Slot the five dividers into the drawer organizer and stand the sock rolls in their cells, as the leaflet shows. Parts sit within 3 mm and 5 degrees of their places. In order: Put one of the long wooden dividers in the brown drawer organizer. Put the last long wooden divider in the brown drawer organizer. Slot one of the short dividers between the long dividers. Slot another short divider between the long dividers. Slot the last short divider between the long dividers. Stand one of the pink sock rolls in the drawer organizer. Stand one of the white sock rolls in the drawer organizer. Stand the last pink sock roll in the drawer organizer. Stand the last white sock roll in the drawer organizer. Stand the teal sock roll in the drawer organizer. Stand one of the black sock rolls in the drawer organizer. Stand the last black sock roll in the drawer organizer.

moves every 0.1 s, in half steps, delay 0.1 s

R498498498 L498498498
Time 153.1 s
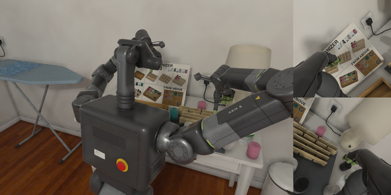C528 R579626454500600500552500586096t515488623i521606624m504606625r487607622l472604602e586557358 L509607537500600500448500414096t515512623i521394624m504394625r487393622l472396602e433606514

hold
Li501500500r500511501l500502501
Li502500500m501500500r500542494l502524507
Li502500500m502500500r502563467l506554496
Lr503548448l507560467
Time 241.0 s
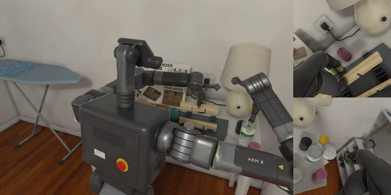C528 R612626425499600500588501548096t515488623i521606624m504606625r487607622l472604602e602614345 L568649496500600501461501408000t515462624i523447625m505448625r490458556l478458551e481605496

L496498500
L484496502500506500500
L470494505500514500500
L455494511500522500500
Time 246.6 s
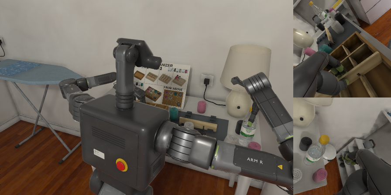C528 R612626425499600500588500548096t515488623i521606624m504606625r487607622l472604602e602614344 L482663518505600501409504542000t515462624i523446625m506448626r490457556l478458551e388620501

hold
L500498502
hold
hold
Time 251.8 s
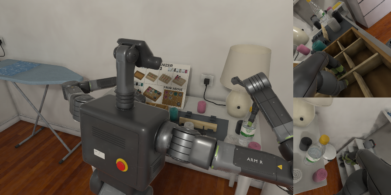C528 R612626425499600500588501548096t515488623i521606624m504606625r487607622l472604602e602615345 L481672518504600493410506543000t514462624i523447625m507447626r490457556l478458551e390623502

hold
hold
hold
hold
L498498500
hold
Lt502483494
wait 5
Lt501488496i499506498m499506497
Lt500497499i500502499m500502499
Lt500501500i500499500m500499500
Lt500501500i500499500m500499500
Lt500502500i500498500m500498500
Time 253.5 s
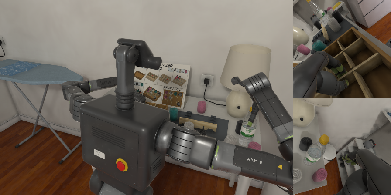C528 R612626425499600500588501548096t515488623i521606624m504606625r487607622l472604602e602615345 L481672518504600493410506543003t514463624i523445625m507446626r490457556l478458551e390623502

Lt500502500i500498500m500498500
Lt500506500i500494500m500492500r500501502l500501501
Li500494500m500492499r500501504l500501503
Lt501503500r500501503l500501503
Lm499498500r500501506l501501505
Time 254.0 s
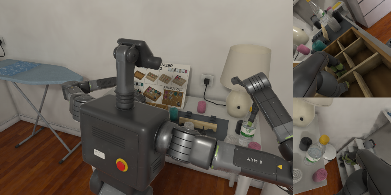C528 R612626425499600500588501548096t515488623i521606624m504606625r487607622l472604602e602615345 L481672518504600493410506543015t514468624i523439625m507439626r490458558l478459552e390623502

hold
Lr500501505l500500503
Lr500500502l500500502
Lr500500502
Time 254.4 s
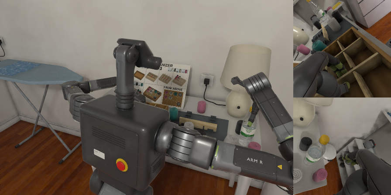C528 R612626425499600500588501548096t515488623i521606624m504606625r487607622l472604602e602615345 L481672518504600493410506543017t515469624i523438625m506436626r490460564l479460557e390623502

Ll501501502
L500494498
L500484498l500500501
L500474498
L498466498
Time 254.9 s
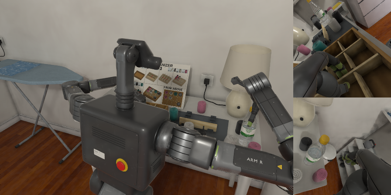C528 R612626425499600500588501548096t515488623i521606624m504606625r487607622l472604602e602615345 L482671518504600493410506543017t515469624i523438625m506436626r490460566l479461560e390622502

L498468498
L498478498
hold
hold
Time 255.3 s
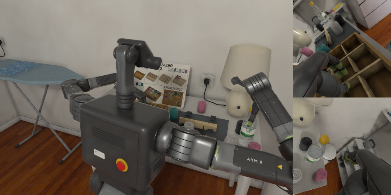C528 R612626425499600500588501548096t515488623i521606624m504606625r487607622l472604602e602615345 L482665518504600493410506543017t515469624i523438625m506436626r490460566l479461560e389621502

L502496498500498500500
L513484495500494500500
L527470489500488500500
L542458483500480502500
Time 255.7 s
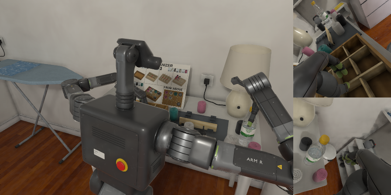C528 R612626425499600500588501548096t515488623i521606624m504606625r487607622l472604602e602615345 L483663517504600493409506540017t515469624i523438625m506436626r490460566l479461560e390620503

L554454480500474502500
L558462480500468502500
L554476480502466502500
L548482481502464500500e524482514
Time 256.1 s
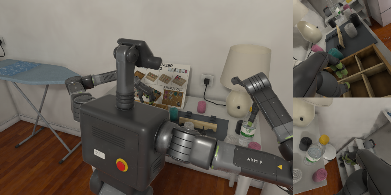C528 R612626425499600500588501548096t515488623i521606624m504606625r487607622l472604602e602615345 L495655513503600494402504521017t515469624i523438625m506436626r490460566l479461560e395618506

L544484481500464500500
L542486481500466500500
L544486481500466502500
L542490483500464502500
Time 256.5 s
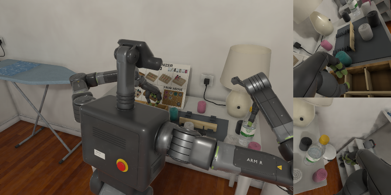C528 R612626425499600500588501548096t515488623i521606624m504606625r487607622l472604602e602616345 L505652510504600496400503496017t515469624i523438625m506436626r490460566l479461560e401615508

L543490485502464502500
L542492483502466500500
L544492481500464500500
L546496483500464502500
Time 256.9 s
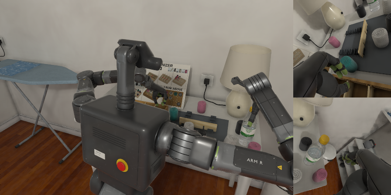C528 R612626425499600500588501548096t515488623i521606624m504606625r487607622l472604602e602615345 L514651507503600497405502470017t515469624i523438625m506436626r490460566l479461560e410612512

L550496480500464502500e574484510
L554498480502466500500
L558498478502466500500
L566504475500464502500
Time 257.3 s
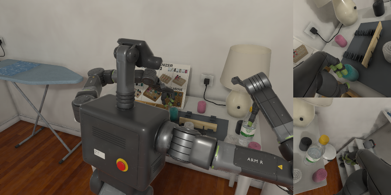C528 R612626425499600500588501548096t515488623i521606624m504606625r487607622l472604602e602615345 L526650503503600499415502447017t515469624i523438625m506436626r490460566l479461560e425610514

L574502474500464502500
L577506471502466502500
L577508469502466502500e614492474
L577512468502464502500
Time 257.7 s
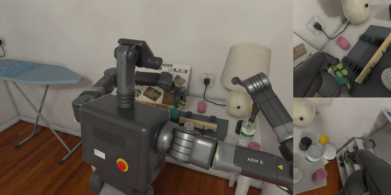C528 R613626425499600500588501548096t515488623i521606624m504606625r487607622l472604602e602615345 L542652497501600499432500427017t515469624i523438625m506436626r490460566l479461560e448609512

L577514469502464500500
L569520472500466500500
L560524479500468500500
L549532485502476500500e568510456
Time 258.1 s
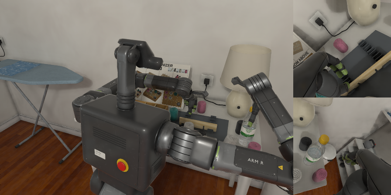C528 R613626425499600500588501548096t515488623i521606624m504606625r487607622l472604602e602615345 L558656491500600499453499412017t515469624i523438625m506436626r490460566l479461560e471610503

L537538488502486500500
L523538493
L512532497500498500500
L504516500
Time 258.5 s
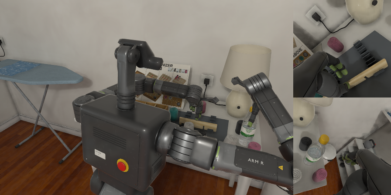C528 R613626425499600500588501548096t515488623i521606624m504606625r487607622l472604602e602615345 L566664489500600500462500408017t515469624i523438625m506436626r490460566l479461560e482613496

L500504498
hold
hold
L498500500
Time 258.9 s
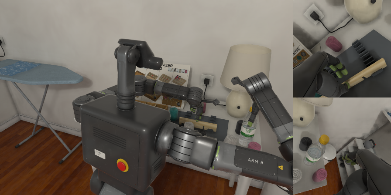C528 R612626425499600500588501548096t515488623i521606624m504606625r487607622l472604602e602615345 L566666489500600500462500408017t515469624i523438625m506436626r490460566l479461560e482615495

L496504500
L496508500
L496508498
L496508498500502498500
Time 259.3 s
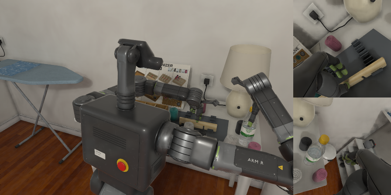C528 R613626425499600500588501548096t515488623i521606624m504606625r487607622l472604602e602615345 L566667489500600500462500408017t515469624i523438625m506436626r490460566l479461560e482615495

L496508498
L498510500
L498510498
L498508498
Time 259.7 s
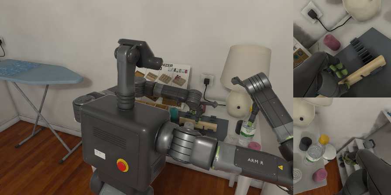C528 R612626425499600500588501548096t515488623i521606624m504606625r487607622l472604602e602615345 L566670489500600500461500408017t515469624i523438625m506436626r490460566l479461560e482617496

L498508498
L498508500
L498508500
L498504500
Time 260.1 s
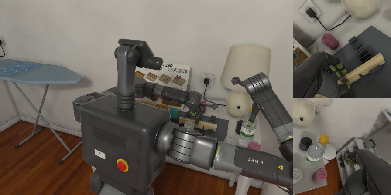C528 R613626425499600500588501548096t515488623i521606624m504606625r487607622l472604602e602615345 L566672489500600500461500408017t515469624i523438625m506436626r490460566l479461560e482618496

hold
L496498498
hold
hold
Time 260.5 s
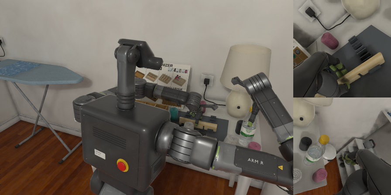C528 R613626425499600500588501548096t515488623i521606624m504606625r487607622l472604602e602615345 L566673489500600500461500408017t515469624i523438625m506436626r490460566l479461560e482619496

hold
L498498498t500497500i500503500m500503500
L498498496t500495500i500505500m500506500
Lt500495500i500505500
L498498496t500495500i500505500m500506500
L496498496t500495500i500505500m500506500
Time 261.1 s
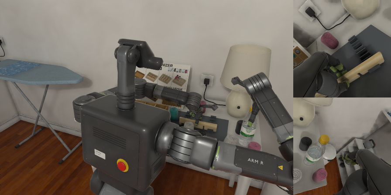C528 R613626425499600500588501548096t515488623i521606624m504606625r487607622l472604602e602615345 L566673488500600500461500408008t515465624i523442626m506442626r490460566l479461560e482619496

Lt500495500i500506500m500506500
Lt500497499i500502499m500502499
Lt501490496i499504498m500504497r500500498l500500498
Lt502484493i498506496m500506495r500500497
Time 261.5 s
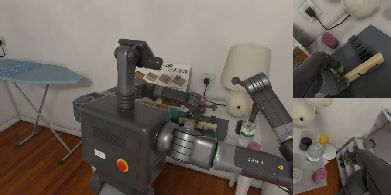C528 R612626425499600500588501548096t515488623i521606624m504606625r487607622l472604602e602615345 L566673488500600500461500408002t515463625i524446626m506446626r490460566l479461560e482619496

Lt502483493i498508496m499508495r500500497l501500497
Li498509497r500500497
Lr500500497l501499497
Lr500500497
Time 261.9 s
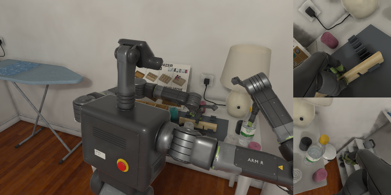C528 R613626425499600500588501548096t515488623i521606624m504606625r487607622l472604602e602615345 L566673488500600500461500408000t515461624i523445625m506445625r490460563l479461557e482619496

Lr500500497l500500498
Lr500499497l500500498
hold
Lr500499498l500499498
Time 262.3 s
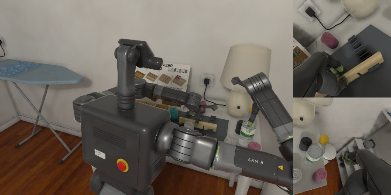C528 R612626425499600500588501548096t515488623i521606624m504606625r487607622l472604602e602615345 L566673488500600500461500408000t515461624i523446626m505446625r490460559l479460554e482619496

hold
L498496498
L498488500r499499499l500499499
L498480500
L498470500e504480498
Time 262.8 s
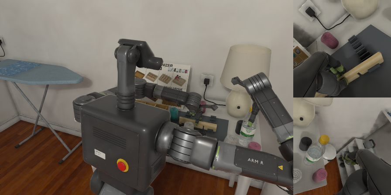C528 R613626425499600500588501548096t515488623i521606624m504606625r487607622l472604602e602615345 L566672488500600500461500408000t515461624i523446626m505446625r490458557l479459552e482619496

L498464498
L498458498
L496460500
L496458502
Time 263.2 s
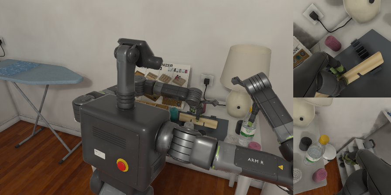C528 R612626425499600500588501548096t515488623i521606624m504606625r487607622l472604602e602615345 L566665488500600500461500408000t515461624i523446626m505446625r490458556l478458551e482615496

L496460502
L494460501
L494460501
L494462501e500476500
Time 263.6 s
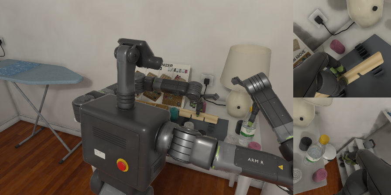C528 R613626425499600500588501548096t515488623i521606624m504606625r487607622l472604602e602615345 L565657488500600500461500408000t515461624i523446626m505446625r490458556l478458551e481611496

L494466501
L494472501t501485495i498510496m500507497r500499499
L496480498
hold
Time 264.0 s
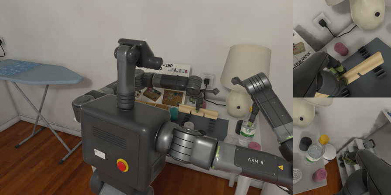C528 R613626425499600500588501548096t515488623i521606624m504606625r487607622l472604602e602615345 L564651489500600500461500408000t515461624i523446626m505446625r490458556l478458551e481607497

hold
hold
L483496506500506500500
L467494512500512500500
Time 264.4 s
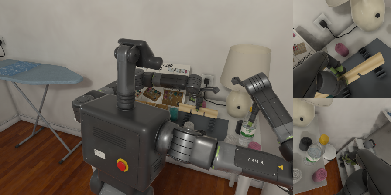C528 R613626425499600500588501548096t515488623i521606624m504606625r487607622l472604602e602615345 L564650489500600500461500408000t515461624i523446626m506445625r490457556l478458551e481606497

L448494520500520498500
L436494523500526498500
L432492523500528500500e418498543
L432492521500530500500
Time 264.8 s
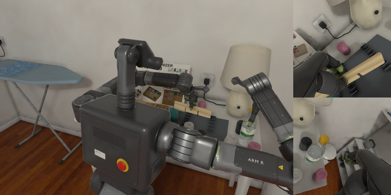C528 R612626425499600500588501548096t515488623i521606624m504606625r487607622l472604602e602615345 L555649492501600500449501414000t515461624i523446626m506445625r490457556l478458551e469607504

L434492521500530500500
L434494523500528500500
L436498523498528500500
L436500521498530498500e411506516
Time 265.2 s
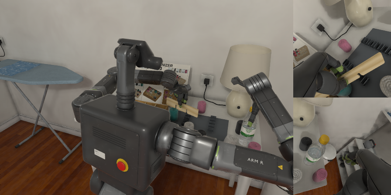C528 R612626425499600500588501548096t515488623i521606624m504606625r487607622l472604602e602615345 L542648497501600500432501427000t515461624i523446626m506445625r490457556l478458551e451608511

L438500519500530498500
L438498521500530500500
L440500521500530500500
L440498521500530498500
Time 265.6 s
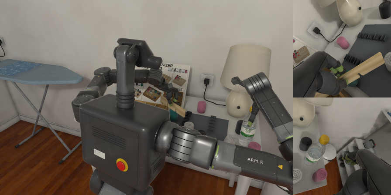C528 R612626425499600500588501548096t515488623i521606624m504606625r487607622l472604602e602615344 L529648502502600500417501444000t515461624i523446626m506445625r490457556l478458551e432609514

L442498520498530498500
L442498520498530500500
L442498520500530500500
L440500521500530498500
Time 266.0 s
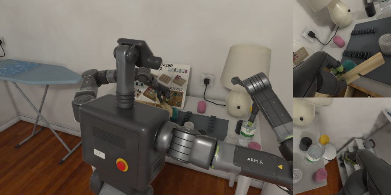C528 R612626425499600500588501548096t515488623i521606624m504606625r487607622l472604602e602614344 L517648506502600499407502464000t515461624i523446626m506445625r490457556l478458551e415612513

L440500521500530498500
L442498520500530500500
L444500520500532500500
L444500520500532500500e452500481
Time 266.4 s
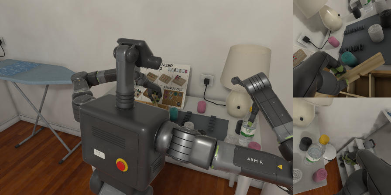C528 R612626425499600500588501548096t515488623i521606624m504606625r487607622l472604602e602614344 L504649511503600498401503485000t515461624i523446626m506445625r490457556l478458551e402613509

L442500518500530500500
L440500519500530498500
L442500518500530498500
L440502521500530500500
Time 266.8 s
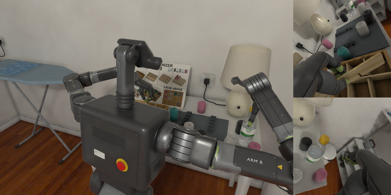C528 R612626425499600500588501548096t515488623i521606624m504606625r487607622l472604602e602615345 L493649515503600498400504507000t515461624i523446626m506445625r490457556l478458551e392614504

L440504521500524500500
L438510521500518500500
L436516521500516500500
L436520521500514500500
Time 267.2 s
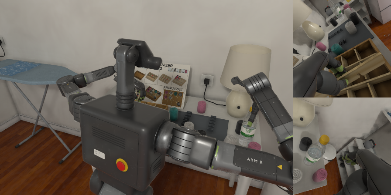C528 R612626425499600500588501548096t515488623i521606624m504606625r487607622l472604602e602615345 L480650519504600497403504525000t515461624i523446626m506445625r490457556l478458551e385615500

L442522520500512500500
L450522518500512500500
L461518512500510502500
L475512509500506502500
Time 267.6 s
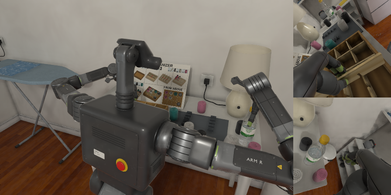C528 R612626425499600500588501548096t515488623i521606624m504606625r487607622l472604602e602615345 L468655524504600497406505534000t515461624i523446626m506445625r490457556l478458551e380616496

L486504503
hold
hold
hold
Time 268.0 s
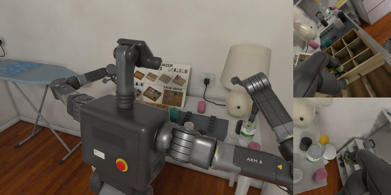C528 R612626425499600500588501548096t515488623i521606624m504606625r487607622l472604602e602615345 L464657525503600497407504537000t515461624i523446626m506445625r490457556l478458551e379616495

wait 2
L500498500
L500502500500500498500
L500506502
L500508502500500498500
L500508500
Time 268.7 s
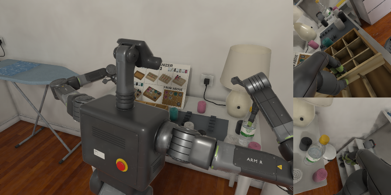C528 R612626425499600500588501548096t515488623i521606624m504606625r487607622l472604602e602615345 L465658525503600496407505537000t515461624i523446626m506445625r490457556l478458551e379617495

L500508500
L498506500e498494498
L498506500
L500506500
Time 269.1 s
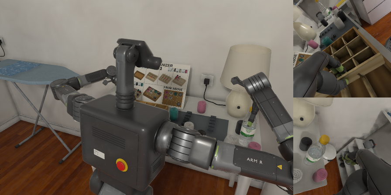C528 R612626425499600500588501548096t515488623i521606624m504606625r487607622l472604602e602615345 L465660525504600496407505537000t515461624i523446626m506445625r490457556l478458551e379617495

L500508498
L500508498
L498508498
L500506500
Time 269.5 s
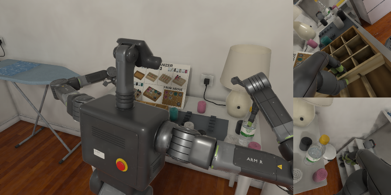C528 R612626425499600500588501548096t515488623i521606624m504606625r487607622l472604602e602615344 L465662525504600496407505537000t515461624i523446626m506445625r490457556l478458551e379617495

L500506500
L500506498
L498504498
hold
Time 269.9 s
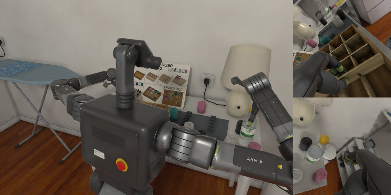C528 R612626425499600500588501548096t515488623i521606624m504606625r487607622l472604602e602615344 L465664526504600496407505537000t515461624i523446626m506445625r490457556l478458551e379617495

hold
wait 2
L500500498
L500504498t502484494i498510495m500506497
L500506498502500500500
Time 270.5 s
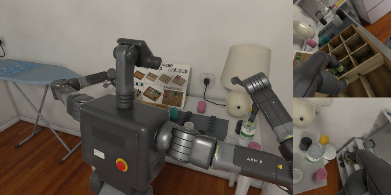C528 R612626425499600500588501548096t515488623i521606624m504606625r487607622l472604602e602615344 L465664525504600496407505537000t515461624i523446625m506445625r490457556l478458551e379617495

L500508498
L500508498
L498508498
L498508496
